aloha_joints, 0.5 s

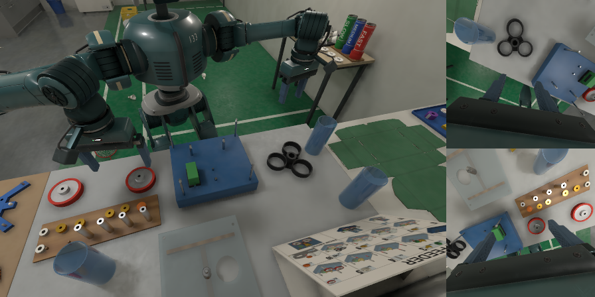R joints 110 58 -90 102 -75 105 -109, 433 -283 311, 0 0 -100, -41 -91 0, 110. L joints 106 56 -84 105 104 -105 51, 426 258 306, 0 0 -100, -3 -100 0, 60. Torso joints 360. Base. Camera 795 -223 693, -56 34 -76, 51 86 1
[1.843, 0.971, -1.466, 1.838, 1.815, -1.841, 0.883, 0.54, 1.924, 1.007, -1.562, 1.788, -1.311, 1.825, -1.901, 1.00, 0.360, 0.000, 0.000, 0.000]

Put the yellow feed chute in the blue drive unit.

[1.844, 0.972, -1.466, 1.839, 1.815, -1.841, 0.883, 0.54, 1.925, 1.008, -1.562, 1.790, -1.311, 1.825, -1.900, 1.00, 0.360, -0.002, -0.003, 0.065]
